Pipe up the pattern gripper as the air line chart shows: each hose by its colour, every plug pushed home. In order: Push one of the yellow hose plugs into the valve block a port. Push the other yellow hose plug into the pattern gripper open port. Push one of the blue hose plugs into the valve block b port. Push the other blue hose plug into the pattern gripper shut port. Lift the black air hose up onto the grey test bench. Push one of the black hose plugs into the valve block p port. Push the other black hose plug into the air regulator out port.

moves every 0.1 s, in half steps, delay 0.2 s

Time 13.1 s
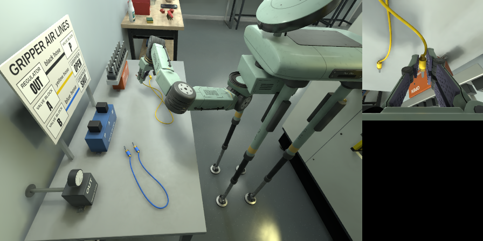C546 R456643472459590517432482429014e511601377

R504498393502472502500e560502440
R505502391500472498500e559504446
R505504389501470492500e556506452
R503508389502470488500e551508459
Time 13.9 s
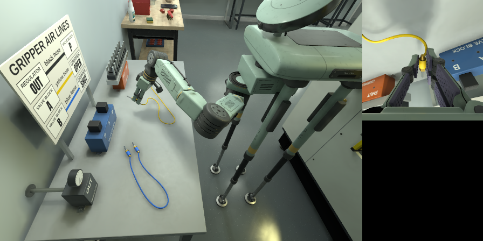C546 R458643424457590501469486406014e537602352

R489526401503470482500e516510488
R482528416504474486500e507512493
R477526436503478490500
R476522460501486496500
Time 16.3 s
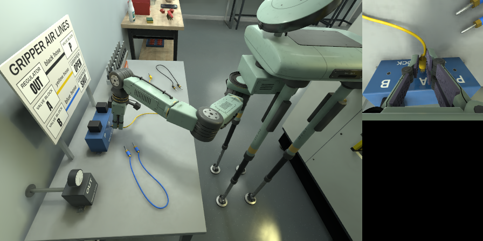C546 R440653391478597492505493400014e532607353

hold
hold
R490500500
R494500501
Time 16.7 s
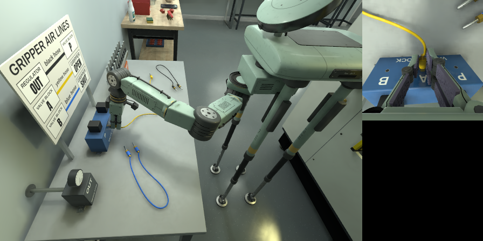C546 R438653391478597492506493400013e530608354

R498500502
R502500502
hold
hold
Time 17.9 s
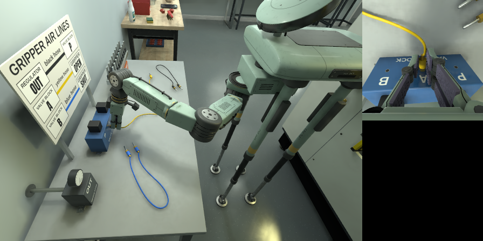C546 R438653391476597492506493400013e532608353

hold
hold
hold
hold
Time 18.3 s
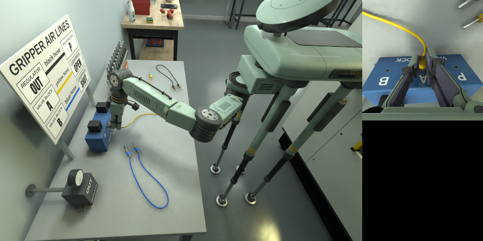C546 R438653391476597492506493400013e532608353

hold
hold
hold
hold
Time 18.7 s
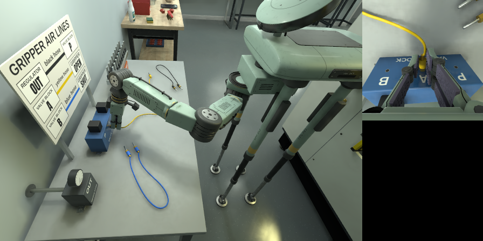C546 R438653391476597492506493400013e532608353

hold
hold
hold
hold
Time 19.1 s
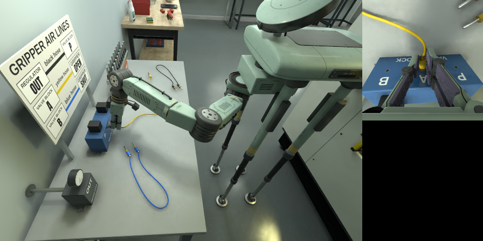C546 R438653391476597492506493400013e532608353

hold
hold
hold
hold
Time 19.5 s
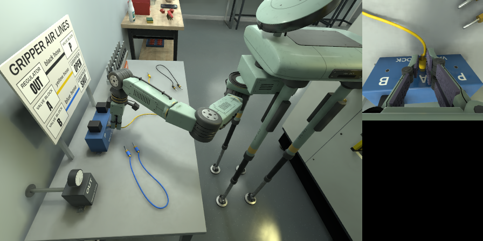C546 R438653391475597492506493400013e532608353

hold
hold
hold
hold
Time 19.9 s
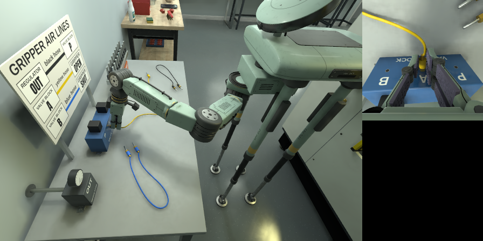C546 R438653391475597492506493400013e532608353

hold
hold
hold
hold
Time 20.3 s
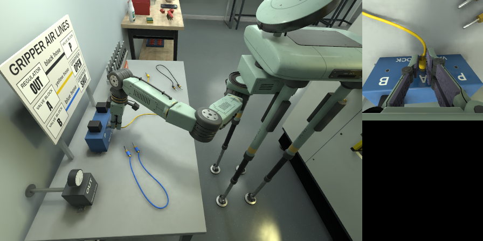C546 R438653391475597492506493400013e532608353

hold
hold
hold
hold
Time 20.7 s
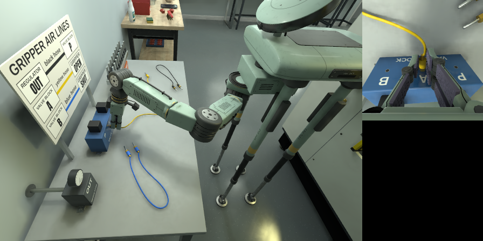C546 R438653391475597492506493400013e532608353

hold
hold
hold
hold
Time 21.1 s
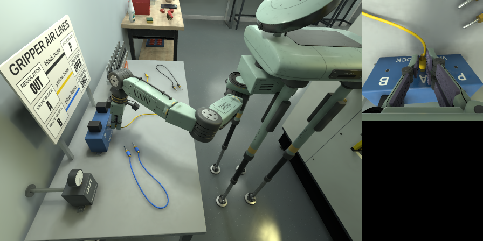C546 R438653391475597492506493400013e532608353

hold
hold
hold
hold
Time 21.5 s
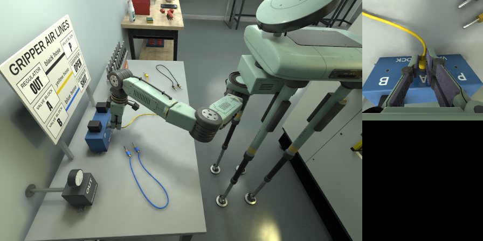C546 R438653391475597492506493400013e532608353

hold
hold
hold
hold
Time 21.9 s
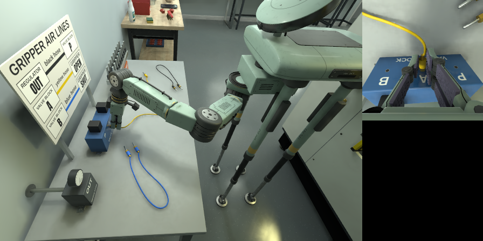C546 R438653391475597492506493400013e532608353

R502500502500502500514
hold
hold
R500500498
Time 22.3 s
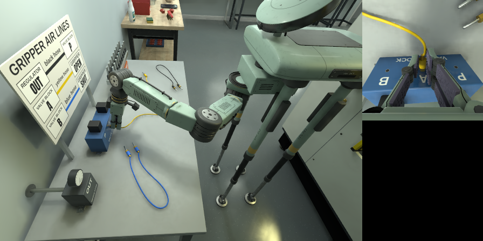C546 R438653391475597492505493400015e532608353

hold
hold
R504494503500498500530
R509480507
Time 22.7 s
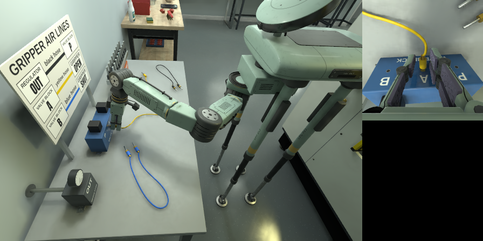C546 R438653391475597492505493400028e532608353

R517466519500500500500e508476503
R524458542500504500500e505472507
R526458567500508502500e498472512
R527462589501516508500e494478513
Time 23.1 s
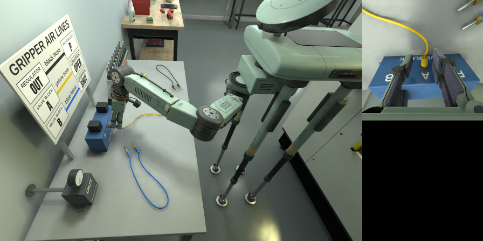C546 R440649393475597492505493400042e533605353

R525468603500522512500e492484513
R522478609500526514500e488488514
R519484610502528516500e483490518
R518490610502528516500e479496519
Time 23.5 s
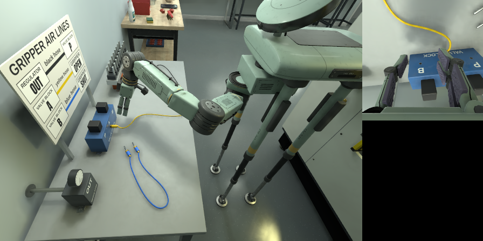C546 R446641411469595495495493400058e532601356

R515494612502526516500e472498524
R516496610502526514500e470500526
R515498612502528512500e455522530
R515502614502528510500e443534540
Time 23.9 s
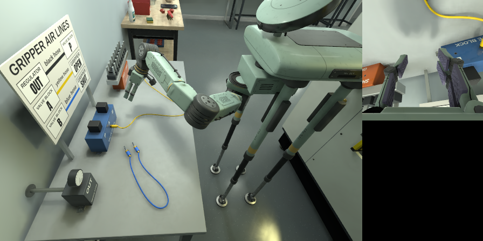C546 R450638435457590502476491403058e527599361

R514506609501526506500e446520550
R515506614500528502500e450502559
R515508614498530498500e451498567
R514512609497528493500e452500574
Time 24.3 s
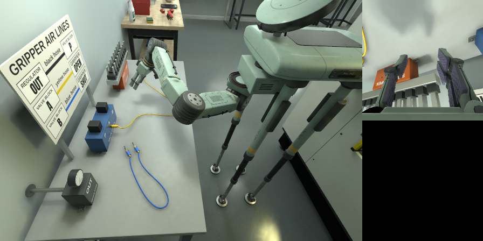C546 R453639459452587512458489410058e516603370

R514514609496530489500e451504583
R514516607492530485500e453506592
R514520607491530482500e457510599
R512524603493532481500e462516601
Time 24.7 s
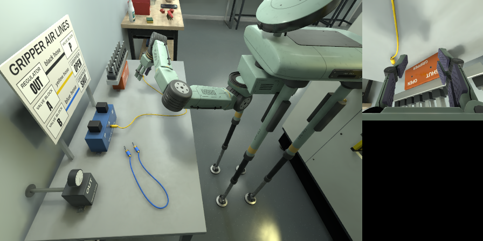C546 R456641484460589520438489422058e505602386

R510526591493530479500e469522594
R507526572495526481500e478522580
R504526553496522487500
R501524535499514494500
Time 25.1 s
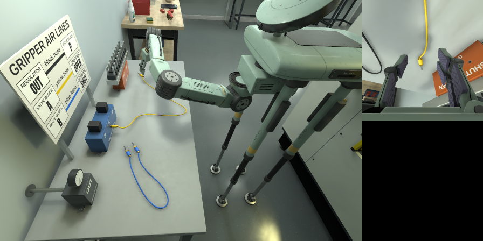C546 R459646506479595521421495439058e497606408

R501520518500506498500
R501510508
hold
hold
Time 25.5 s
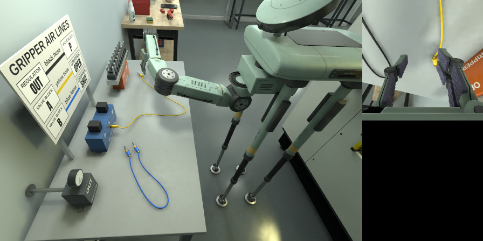C546 R459651515488597520414500448058e495610418

hold
hold
hold
R480496499500490500500
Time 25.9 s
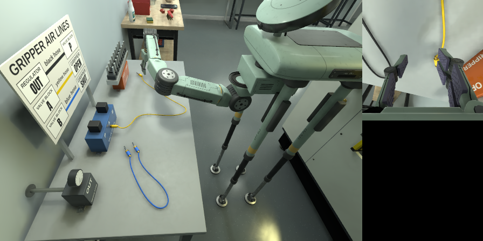C546 R460652515487597521414500448058e494610418

R462494498500478500500
R456498499500474500500
R457504502500476500500
R473506502500484500500
